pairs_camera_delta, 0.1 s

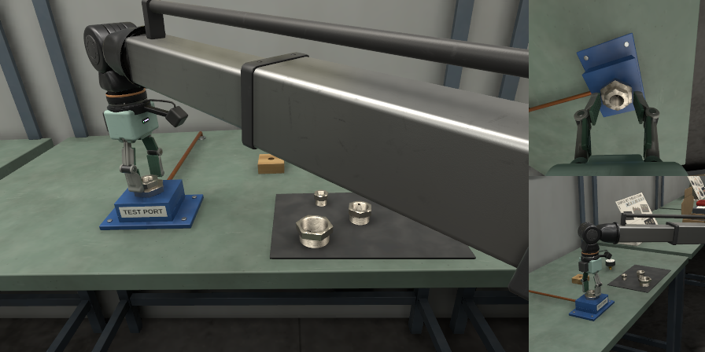R -218 2 653, 7 90 44, -31 44 -84, 53. Base. Camera 354, -6 -90 -44

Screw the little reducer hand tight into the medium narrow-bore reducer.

position x=+4 y=-14 z=-7 rotation rx=-0.2 ry=-2.2 rz=-1.1 | base forward=+0 left=+0 turn_left=+0.0
